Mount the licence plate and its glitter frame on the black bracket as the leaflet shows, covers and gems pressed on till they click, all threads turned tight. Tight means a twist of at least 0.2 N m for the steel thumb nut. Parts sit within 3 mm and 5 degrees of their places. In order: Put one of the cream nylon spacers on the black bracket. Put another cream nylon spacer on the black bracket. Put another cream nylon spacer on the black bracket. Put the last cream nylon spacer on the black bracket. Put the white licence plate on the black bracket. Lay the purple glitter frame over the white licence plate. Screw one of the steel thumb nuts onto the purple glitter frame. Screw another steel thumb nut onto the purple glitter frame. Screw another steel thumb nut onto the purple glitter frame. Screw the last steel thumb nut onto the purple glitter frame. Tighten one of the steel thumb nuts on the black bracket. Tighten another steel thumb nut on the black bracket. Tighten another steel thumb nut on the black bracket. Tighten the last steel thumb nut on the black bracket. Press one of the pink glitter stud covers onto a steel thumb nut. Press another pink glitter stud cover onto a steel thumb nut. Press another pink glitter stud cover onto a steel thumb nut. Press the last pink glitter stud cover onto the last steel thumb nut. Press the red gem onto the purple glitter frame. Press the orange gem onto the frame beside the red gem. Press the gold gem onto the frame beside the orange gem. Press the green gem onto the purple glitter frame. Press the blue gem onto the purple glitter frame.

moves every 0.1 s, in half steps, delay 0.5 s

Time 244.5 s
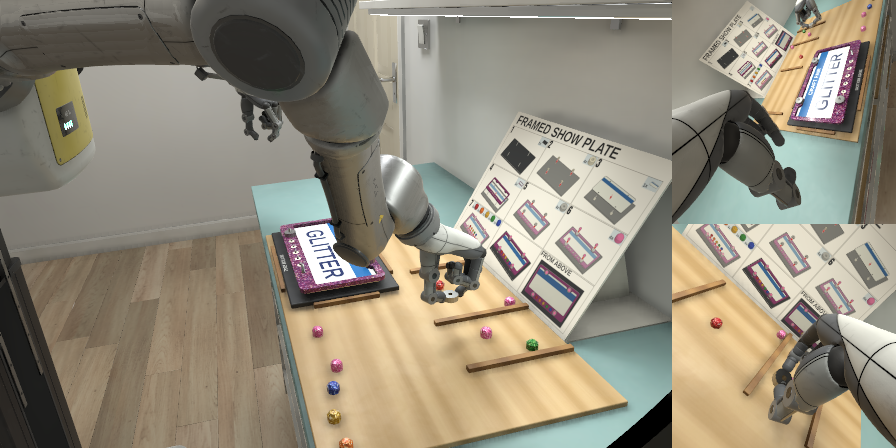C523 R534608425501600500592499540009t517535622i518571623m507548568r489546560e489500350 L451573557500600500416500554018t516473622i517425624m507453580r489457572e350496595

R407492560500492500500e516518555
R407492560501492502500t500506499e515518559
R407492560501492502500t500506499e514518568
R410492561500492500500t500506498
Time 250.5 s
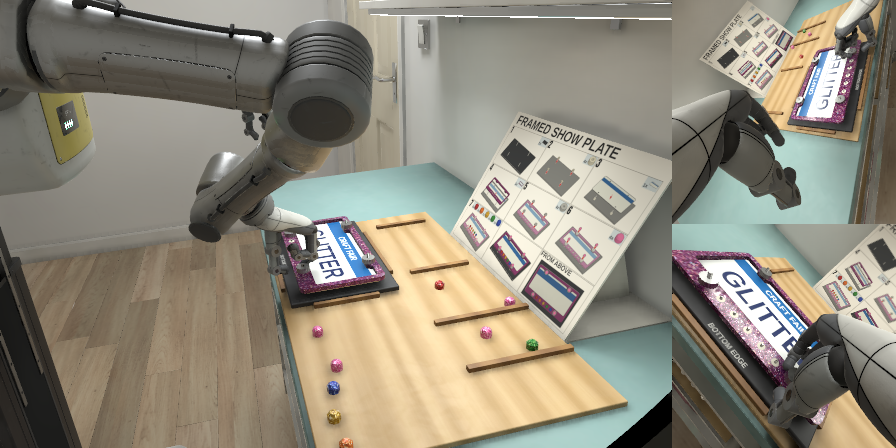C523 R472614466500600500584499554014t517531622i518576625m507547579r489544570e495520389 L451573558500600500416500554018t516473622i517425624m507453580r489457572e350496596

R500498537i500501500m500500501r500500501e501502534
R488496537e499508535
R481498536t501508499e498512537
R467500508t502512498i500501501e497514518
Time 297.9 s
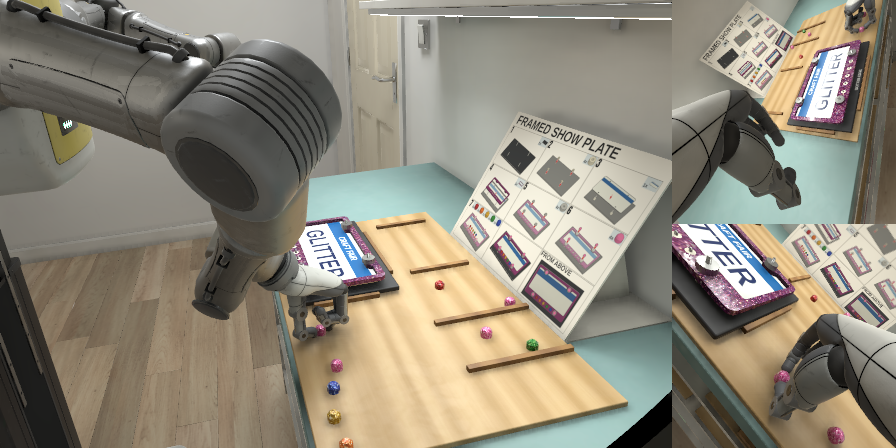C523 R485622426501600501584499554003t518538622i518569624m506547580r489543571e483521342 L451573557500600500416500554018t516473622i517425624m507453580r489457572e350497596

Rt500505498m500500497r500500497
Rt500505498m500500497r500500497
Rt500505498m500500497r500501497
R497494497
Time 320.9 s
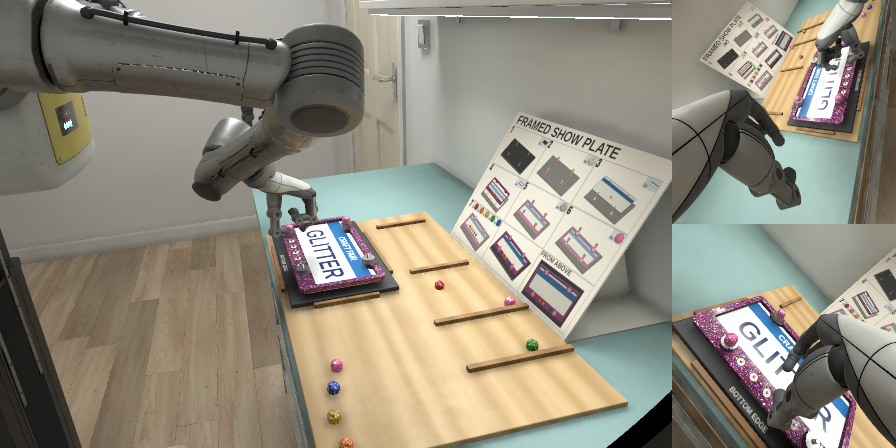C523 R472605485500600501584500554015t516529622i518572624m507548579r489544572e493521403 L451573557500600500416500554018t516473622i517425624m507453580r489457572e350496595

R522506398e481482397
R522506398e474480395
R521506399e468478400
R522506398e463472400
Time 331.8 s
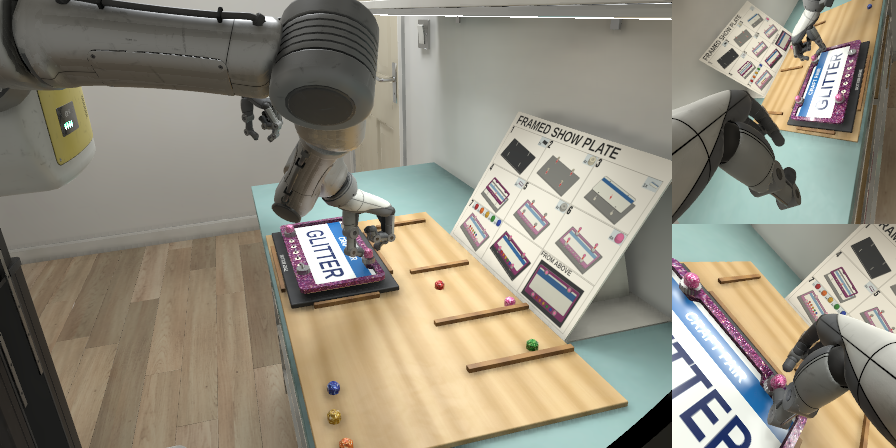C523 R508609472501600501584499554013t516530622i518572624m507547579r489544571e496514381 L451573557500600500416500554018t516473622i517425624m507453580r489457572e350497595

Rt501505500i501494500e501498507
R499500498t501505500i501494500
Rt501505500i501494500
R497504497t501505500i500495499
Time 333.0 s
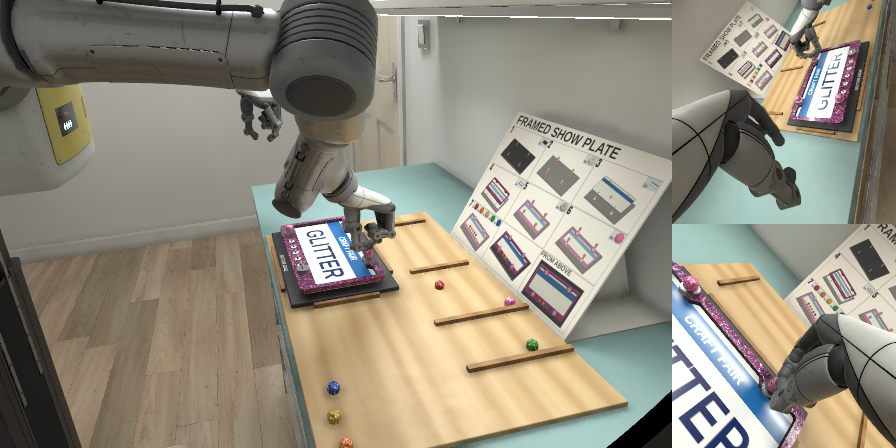C523 R508609472500600500584499554000t519544622i521556623m507547579r489544570e496512382 L450573557500600500416500554018t516473622i517425624m507453580r489457572e350497595

R503502492498500501500t501511496i500489495r500500499
R517480485498498501500t499501499i499498498m500500502r500500502
R542472472500494500500t498489501i498512501m500500506r500500506
R567480458500490500500t497485501i497517501m500500504r500500506e498466462
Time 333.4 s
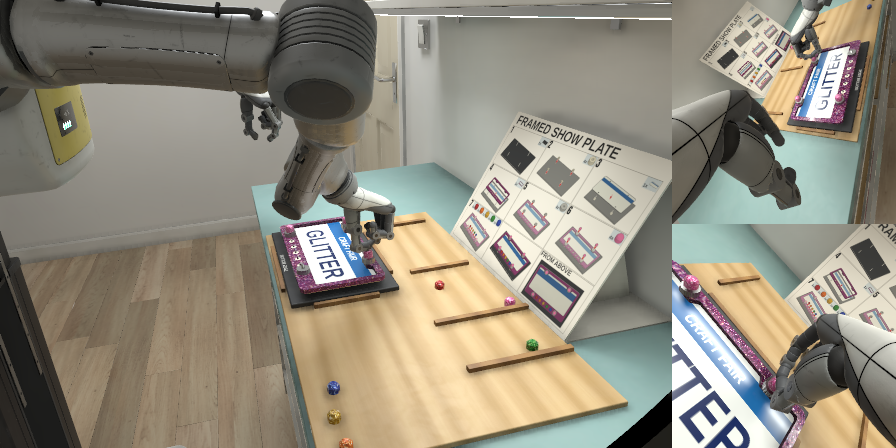C523 R508609472500600501584499554000t519545621i522555622m507547575r489544566e496513382 L450573557500600500416500554018t516473622i517425624m507453580r489457572e350497596

R586494446500488500500t498487501i498515502m500500502e497478463
R590504445502488499500i498507500m500500503e495484467
R590508445502488499500e496496474
R590510445502488499500e497500481
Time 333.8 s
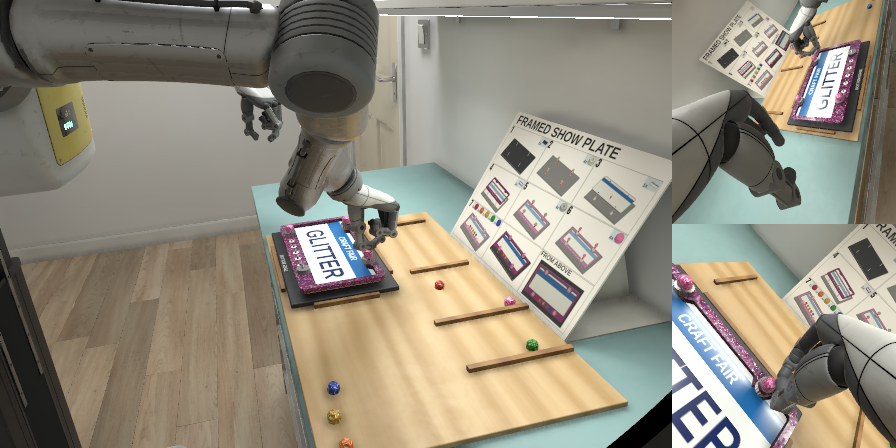C523 R511607470500600500583500555000t519543621i520556622m507547574r489544566e496511380 L451573558500600500416500554018t516473622i517425624m507453580r489457572e350497596

R590510445502490499500
R592508444502490499500
R592508444500488500500
R590510445500488500500
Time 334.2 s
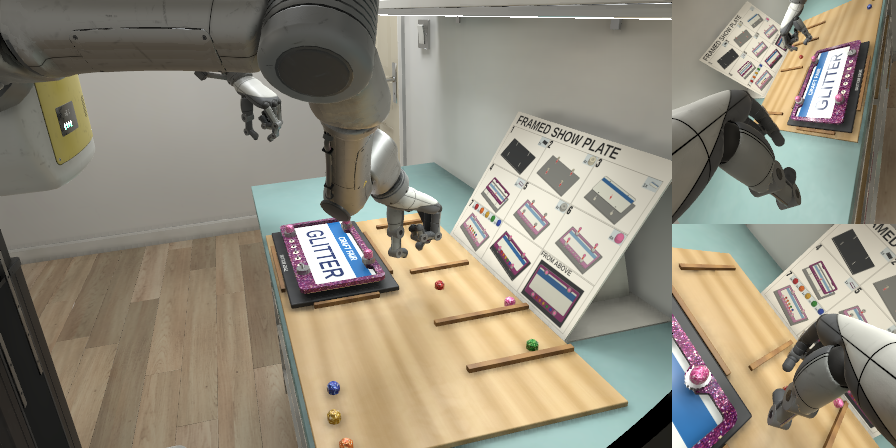C523 R529606460500600500578500562014t516529622i518572623m507547579r489544571e495505372 L451573557500600500416500554018t516473622i517425624m507453580r489457572e350496595

R578514453502490499500
R555524465500494497500
R531524478500498497500
R511512491
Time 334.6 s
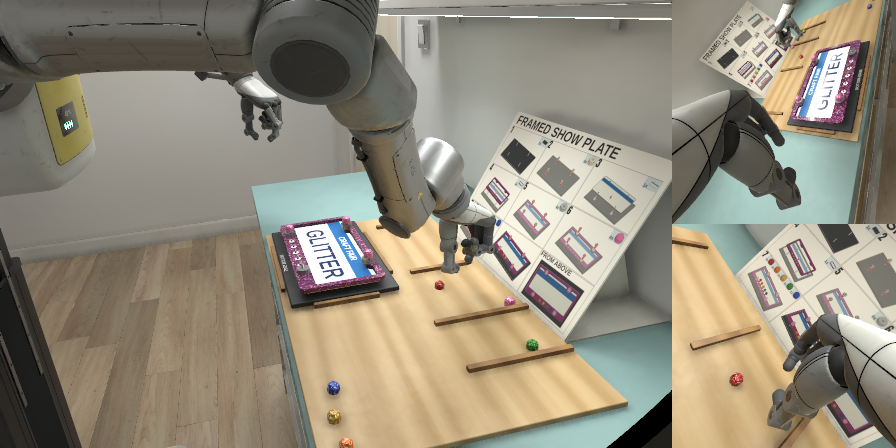C523 R549609448500600500572500569014t516529622i518572623m507547580r489544571e495505370 L451573557500600500416500554018t516473622i517425624m507453580r489457572e350497595

hold
hold
hold
R499512498
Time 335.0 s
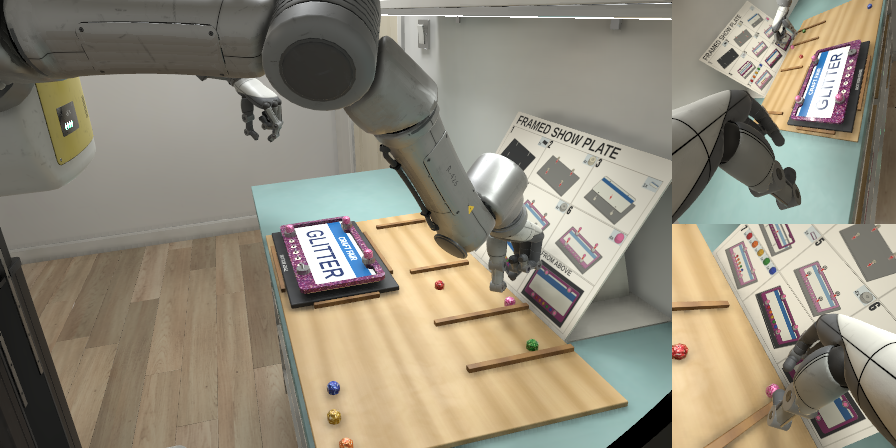C523 R565614439500600500568500574015t516529622i518572623m507547580r489544571e496507376 L451573557500600500416500554018t516473622i517425624m507453580r489457572e350496595

R500522497
R497526497
R497524497
R497516497
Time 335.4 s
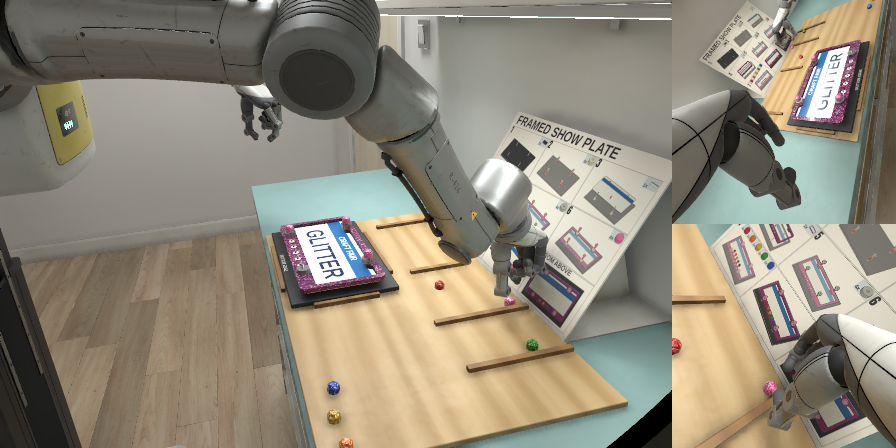C523 R565614439500600501568499574015t516529622i518572623m507547580r489544571e495510376 L451573557500600500416500554018t516473622i517425624m507453580r489457572e350496595

R497508500
hold
hold
R497502497
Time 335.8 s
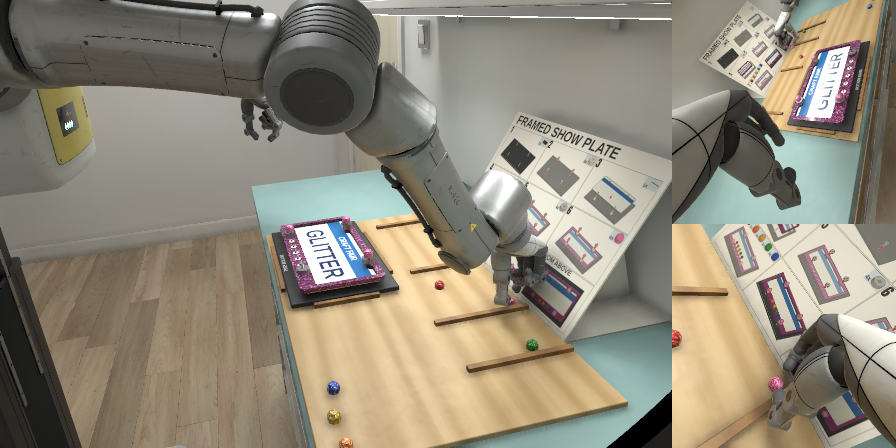C523 R566619439500600500568500573015t516529622i518572623m507547580r489544571e495513377 L451573557500600500416500554018t516473622i517425624m507453580r489457572e350496595

Rt500503500i500497500
Rt501504500i501496500
Ri501496500
Rt501504501i501496501
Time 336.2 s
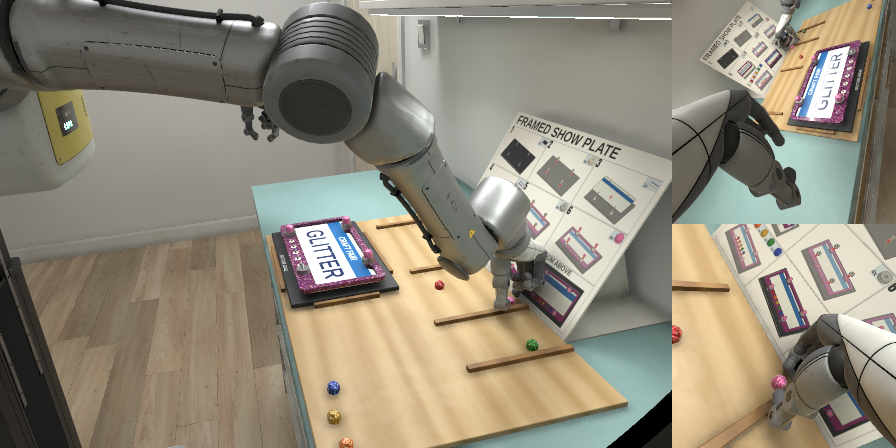C523 R566621439501600500568499573014t516529622i518572623m507547580r489544571e495516377 L451573557500600500416500554018t516473622i517425624m507453580r489457572e350496595

Ri500496501
Rt501504500i500495500
Rt501505500i500494499
Ri501494499
Rt500499501i500499500
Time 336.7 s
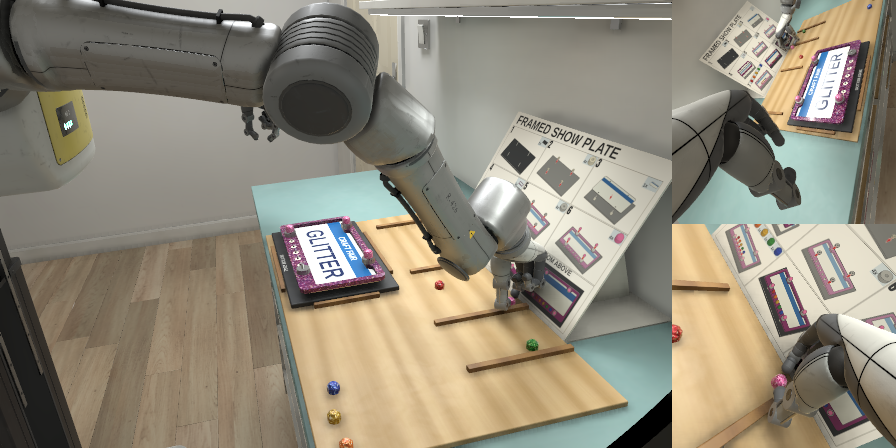C523 R566621439501600500568499573009t517532622i519568623m507547580r489544571e495516377 L451573557500600500416500554018t516473622i517425624m507453580r489457572e350497595

Rt500502499i500497498m500500499
Rt500504498i500496497m500500497r500500497
Ri501496498m500500496
Rt501505499r500500497
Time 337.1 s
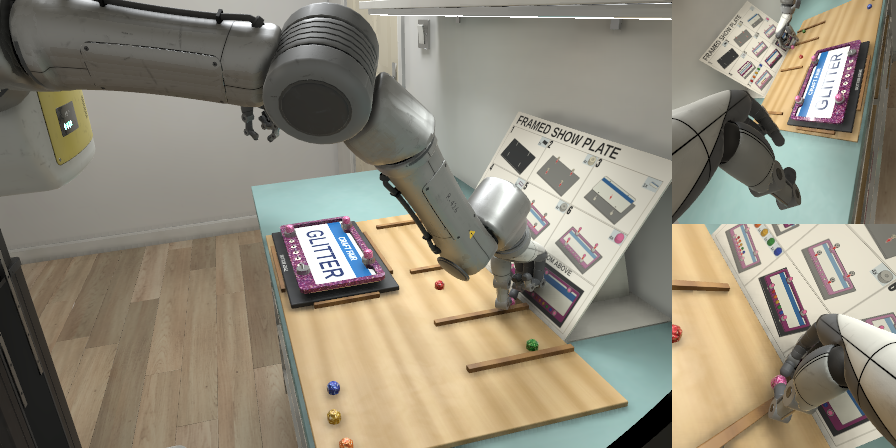C523 R566621439501600500568499573003t517536622i519563624m507547580r489544571e495516377 L451573557500600500416500554018t516473622i517425624m507453580r489457572e350497595

Rm500500497r500500497
Rm500500497r500500497
Rm500500497r500501497
hold
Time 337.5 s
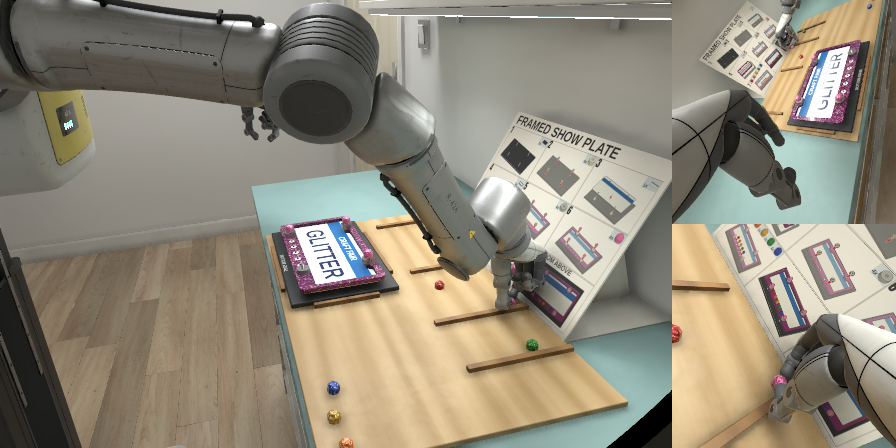C523 R566621439501600500568499573003t517536622i519562623m507547578r489544569e495516377 L451573557500600500416500554018t516473622i517425624m507453580r489457572e350497595

R493500504
R485498513500504500500
R480498520500508500500
R479500521500512500500t501506499i501494498m500501498r500501499
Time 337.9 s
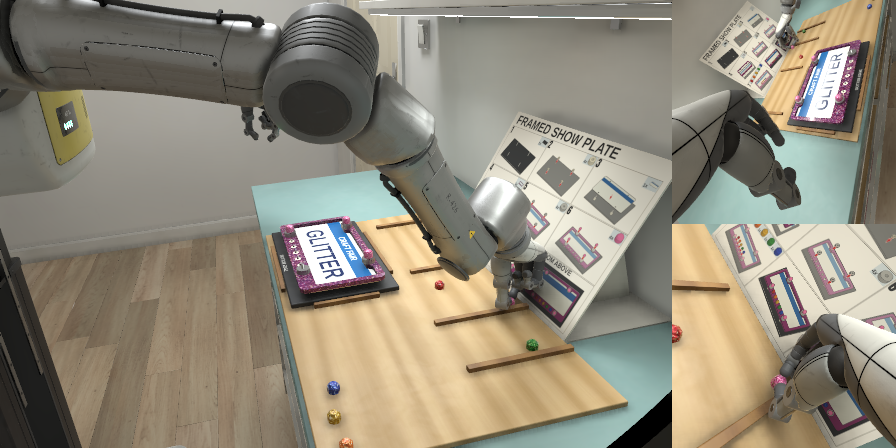C523 R566621439501600500568499573003t517536622i519563624m507547574r489544565e495516377 L451573557500600500416500554018t516473622i517425624m507453580r489457572e350496595

R483500515500512500500t500503499i500497499m500500499r500500499
R490500506t500500499i500500499m500500501r500499500
Rt500499500i500501500r500499501
Rt500499500m500500501
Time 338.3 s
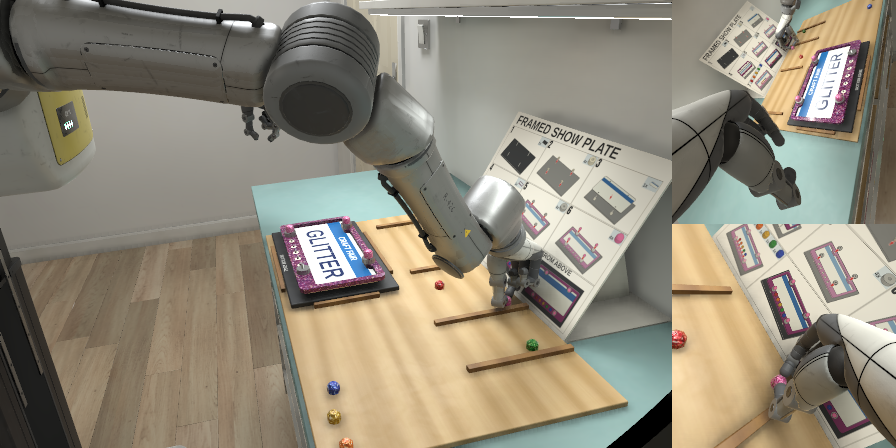C523 R564621441500600500569500572003t517536622i519563624m507547573r489545564e495516377 L451573557500600500416500554018t516473622i517425624m507453580r489457572e350497595

Rt500498500i500501500
Ri500502500
Rt499495500i499506500
Rt499494500i499508500m500500503r500500503
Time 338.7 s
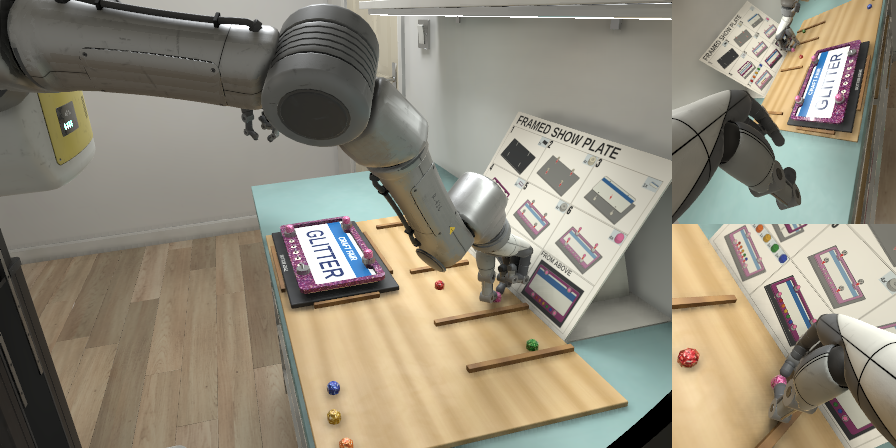C523 R561621444500600500574500568003t517536622i519563623m507547572r489544564e495516376 L451573557500600500416500554018t516473622i517425624m507453580r489457572e350496595

Rt499496500m500500505r500499505
Rm500500506r500499505
Rr500500504
Rr500500502
hold
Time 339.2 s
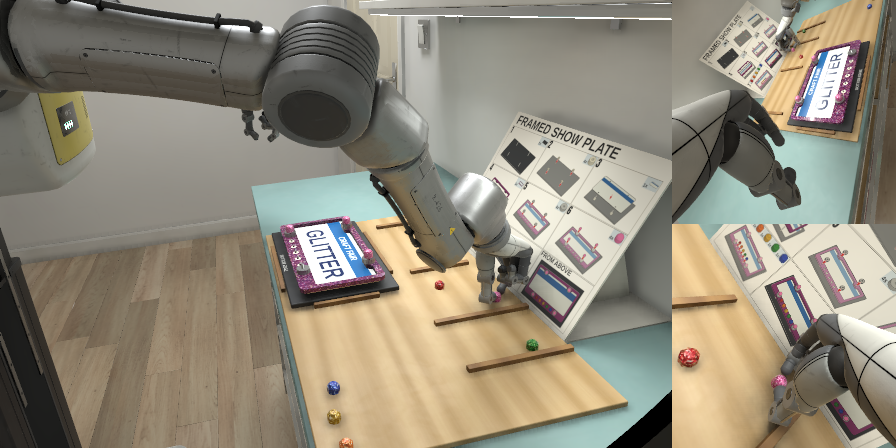C523 R561621444500600500574500568009t517532622i518568624m507547573r489544564e495517376 L451573557500600500416500554018t516473622i517425624m507453580r489457572e350496595

Rm499500501
hold
R497492497
R497484497
R497478497502500499500
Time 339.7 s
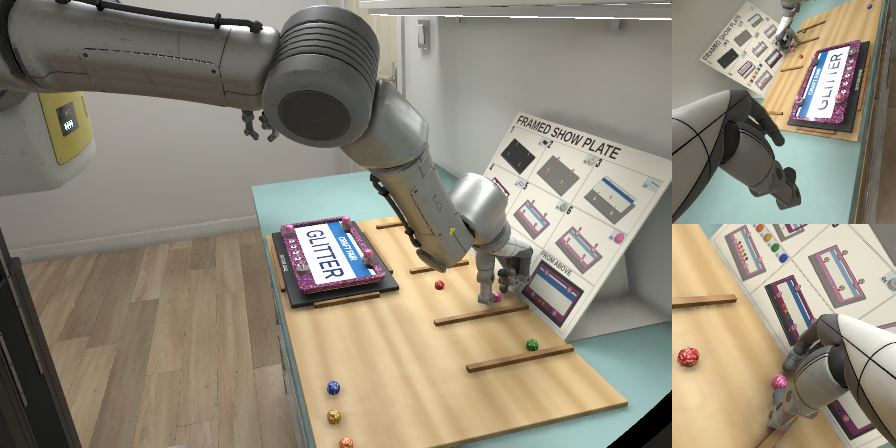C523 R561621444500600500574500568014t516529622i518572623m507547580r489543571e495517376 L451573557500600500416500554018t516473622i517425624m507453580r489457572e350496595

R496476498
R496482498
hold
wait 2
R497510497
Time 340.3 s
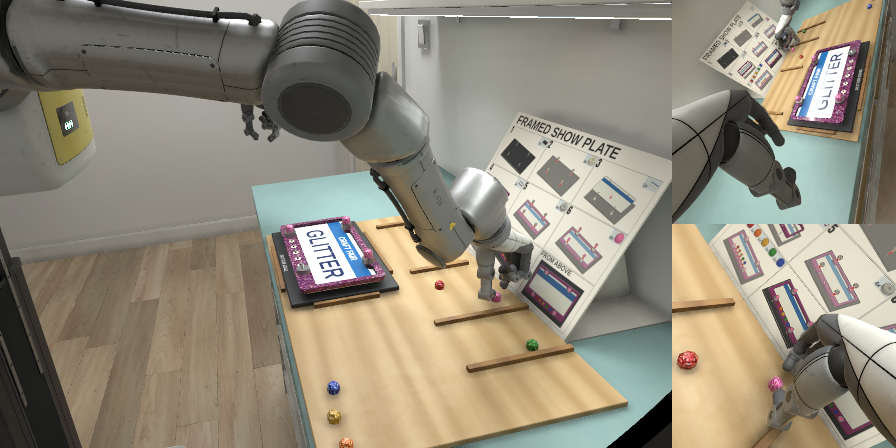C523 R561618444501600501574499568014t516529622i518572623m506547580r489543571e495515375 L451573557500600500416500554018t516473622i517425624m507453580r489457572e350496595

R497520497
R497526497
R497524497
R497516500
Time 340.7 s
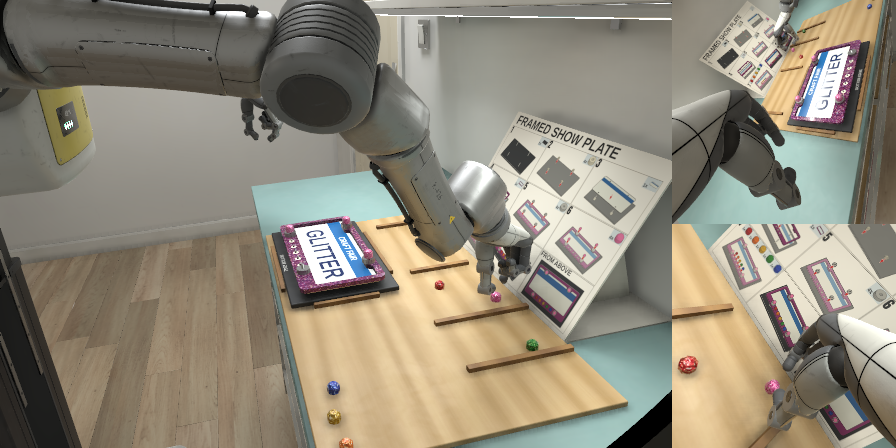C523 R561616444501600501574499568014t516529622i518572623m506547580r489543571e495513374 L451573557500600500416500554018t516473622i517425624m507453580r489457572e350496595

R497508500
hold
hold
Ri499501501
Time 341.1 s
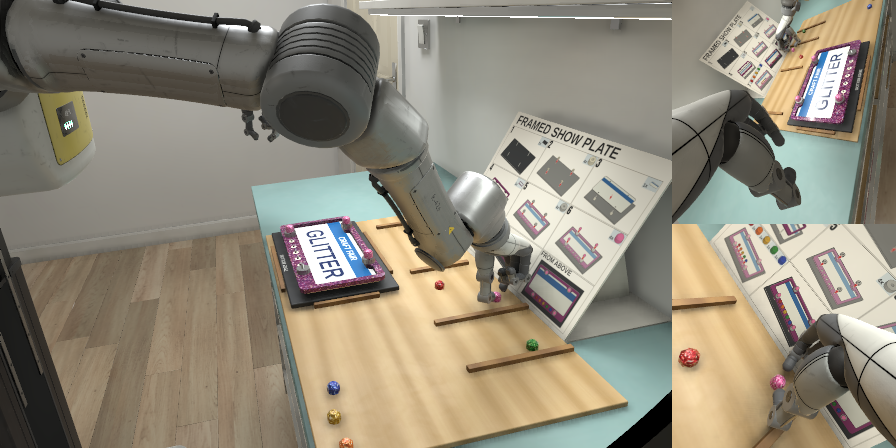C523 R561621444501600501574499568015t516529622i518572623m506547580r489543571e495516375 L451573557500600500416500554018t516473622i517425624m507453580r489457572e350496595

Rt501503501i500498501
Rt501504501i500496501
Rt501504500
Rt501505500i501495500
Rt501505500i501494500
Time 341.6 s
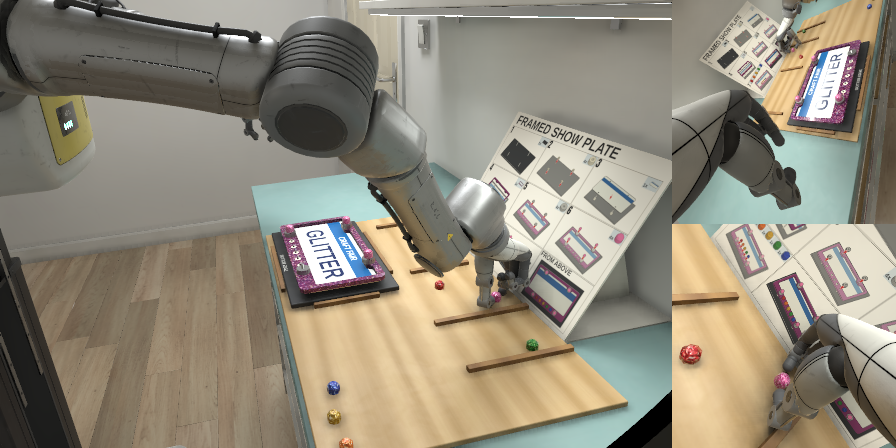C523 R561623444501600501574499568014t516529622i518572623m506547580r489543571e494519375 L451573557500600500416500554018t516473622i517425624m507453580r489457572e350496595

Rt501505500
Rt501505500i500494500
Rt500502499i500497498
Rt500504498i501494497m500500498r500500498
Rt500506497i501492496m500500496r500500497
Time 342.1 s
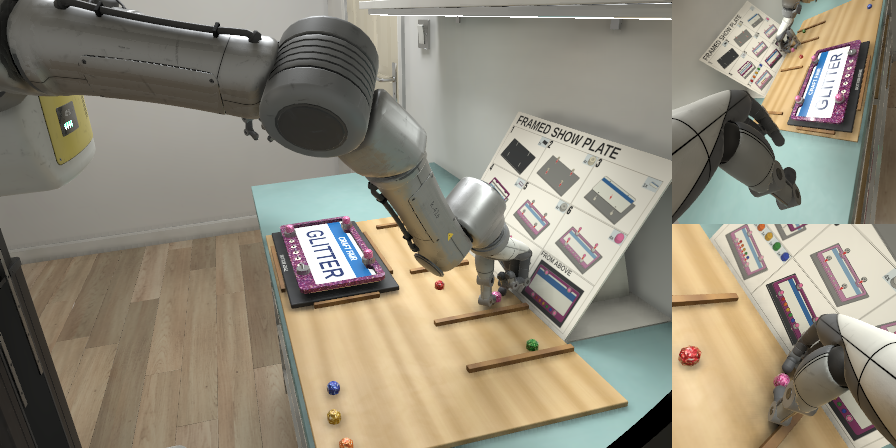C523 R561622444501600501574499568009t517534622i518570624m506547580r489543571e494519375 L451573557500600500416500554018t516473622i517425624m507453580r489457572e350497595

Rt500506498r500500497
Rt500506499m500500497r500500497
Rt500506499m500500497r500500497
Rt500505498m500500497r500500497
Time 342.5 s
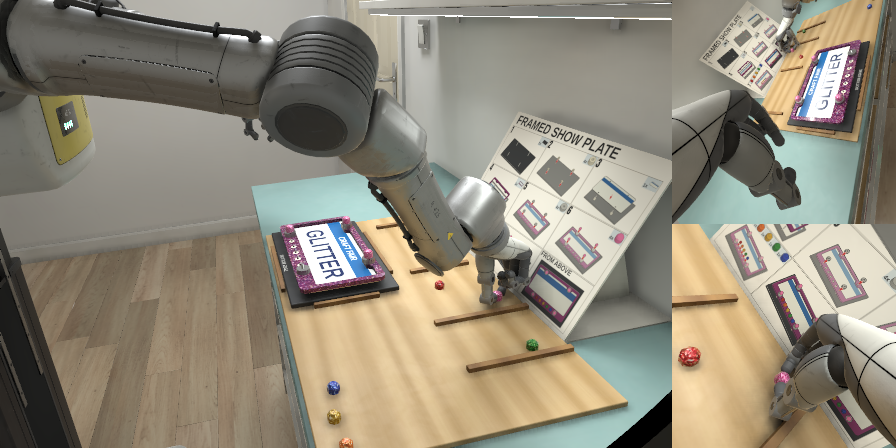C523 R561622444501600501574498568004t518538623i518568625m506547580r489543571e494519375 L451573557500600500416500554018t516473622i517425624m507453580r489457572e350497595

Rt500505498m500500497r500501497
R497498497t500505498m500500497r500501497
R496490495
R495472497t500506498m501500497r500501498
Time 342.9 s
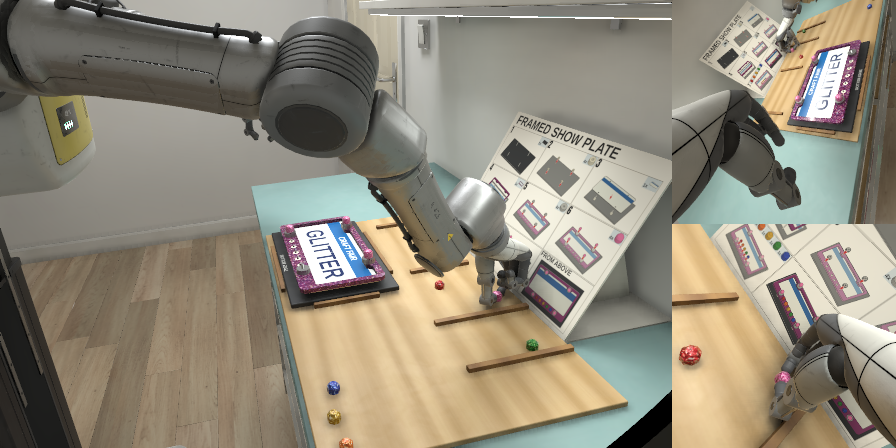C523 R561623444501600501574499568003t518538622i518567623m506547576r489543567e494519375 L451573557500600500416500554018t516473622i517425624m507453580r489457572e350497595

R487450501t500506498i501494498r500501498
R463444506
R430452514t500506498m500501499r499501499e500456473
R404466521t500506499e496472469
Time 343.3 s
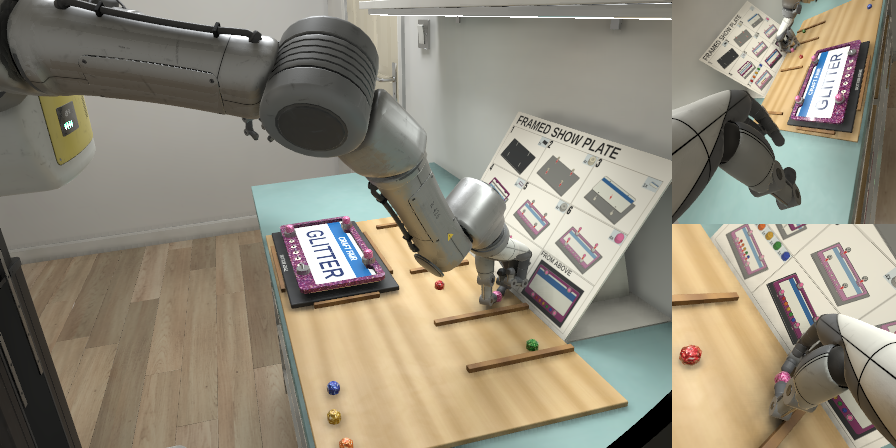C523 R561623444501600501574499568003t518538622i518567623m507547572r489544563e494519375 L451573557500600500416500554018t516473622i517425624m507453580r489457572e350497595

R396478524t500506498m500501499
R394490524500500503500t500506498
R394492524t500506498
R394492524t500506498e499502496
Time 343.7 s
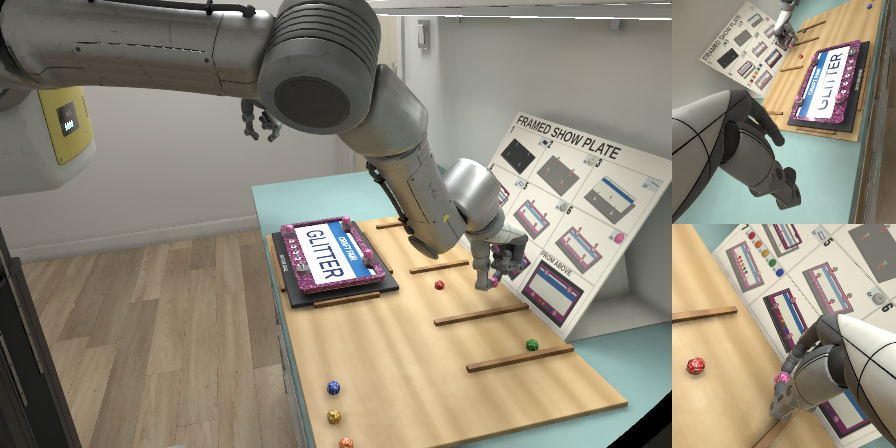C523 R558614445501600501574499568003t518538622i518567623m507547569r489545561e495511371 L451573557500600500416500554018t516473622i517425624m507453580r489457572e350496595

R395492523t500506498
R394490524t499506498
R394490524t499506498e502514511
R395490526t499506498e505510524
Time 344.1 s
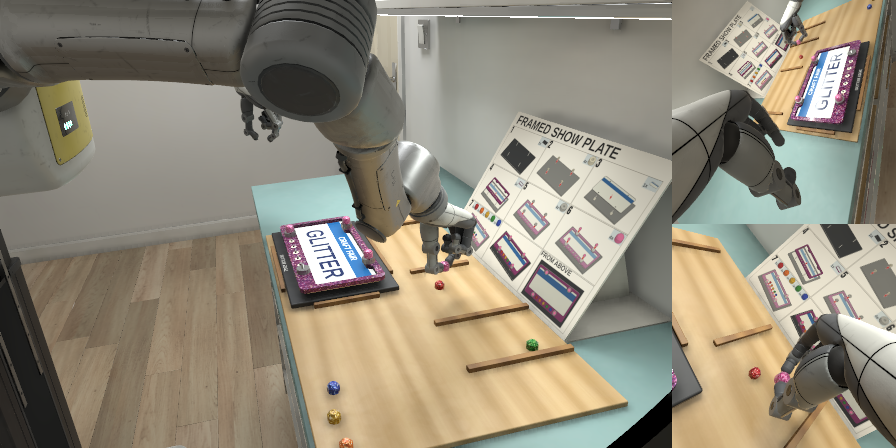C523 R536609450501600501574498567003t518538622i518567623m507548568r488546560e493508363 L451573557500600500416500554018t516473622i517425624m507453580r489457572e350496595

R396492524t499506498e505518527
R395492523t499506498e505524533
R395490523t499506498e506524540
R409496521t499506498e504528541
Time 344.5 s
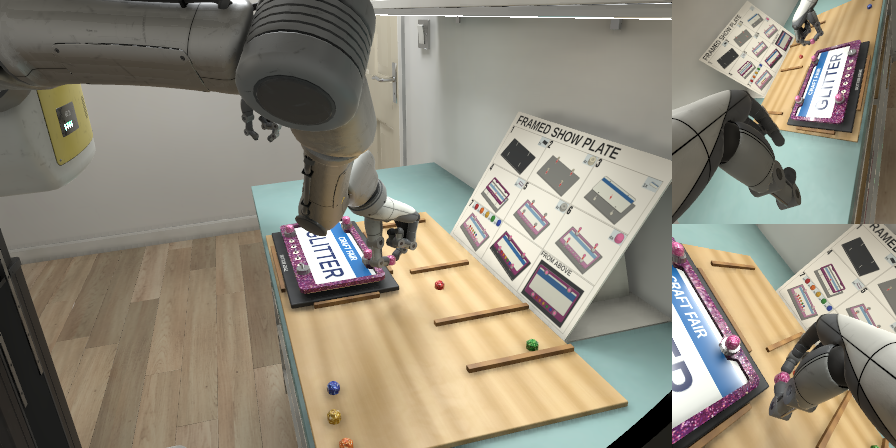C523 R514607455501600501574499567003t518538622i518567623m507548568r488546560e493510362 L451573557500600500416500554018t516473622i517425624m507453580r489457572e350496595

R435510514t499506498e501532534
R461516507t499506498e499528523
Rt499506498e499512511
R496502498t499506498
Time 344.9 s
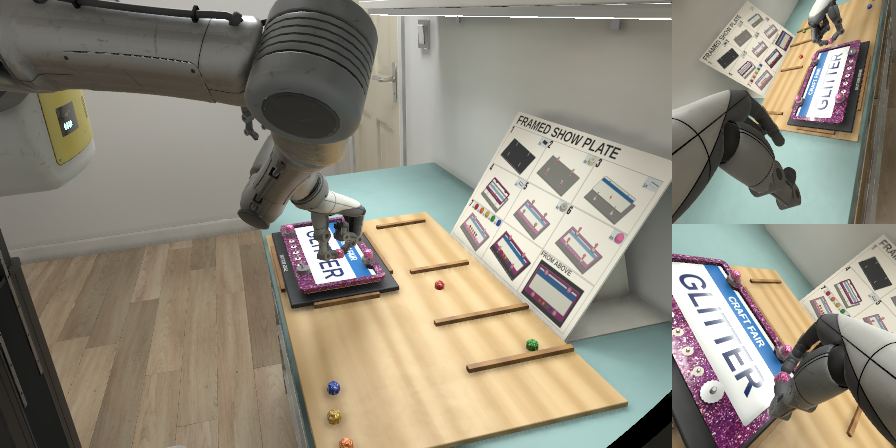C523 R491605461501600501574499567003t518538622i518567623m507548568r488546560e493514367 L451573557500600500416500554018t516473622i517425624m507453580r489457572e350496595

Rt499506498
Rt499506498
R499502498t499506498
R500508500t499506498
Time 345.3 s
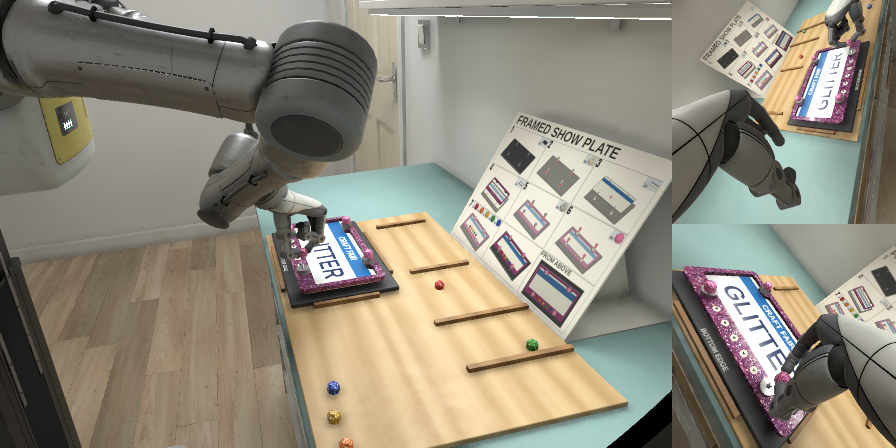C523 R476606464501600501574499567003t518538622i518567623m507548568r488546560e494521373 L451573557500600500416500554018t516473622i517425624m507453580r489457572e350496595

R500514500t499506498
R499514498t499506498
R497512497t499506498
R499508498t499506498
